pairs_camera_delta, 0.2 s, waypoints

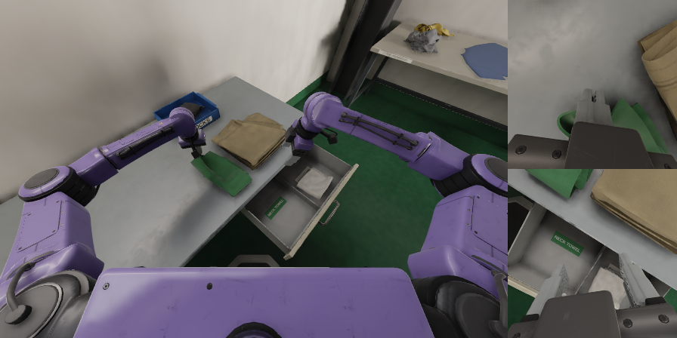R 122 -57 609, -25 44 86, 1 -89 46, 70. L -246 -84 754, -4 35 94, 98 -17 11, 3. Base. Head 0 57. Camera 1453, 0 -54 -84

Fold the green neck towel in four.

R: position x=+0 y=+0 z=+0 | L: position x=+1 y=-6 z=-35 rotation rx=+2.8 ry=+0.4 rz=+0.9 grip=-3 | base forward=+0 left=+0 turn_left=+0.0
